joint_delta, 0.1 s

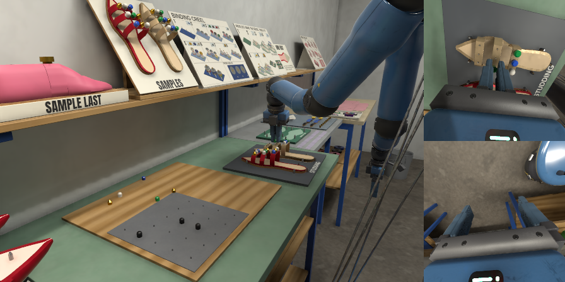R joints 86 0 70 0 -70 -86, 101 -539 646, 0 0 -100, 0 100 0, 94. L joints -47 40 59 6 -91 139, 481 -244 909, 1 -17 -99, -100 -4 -1, 12. Torso joints 712. Base. Camera 82 894 1243, 51 -81 -28, -85 -53 0

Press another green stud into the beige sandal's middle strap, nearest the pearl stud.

R500500501500500500500 L500498495500507499488 B500500500
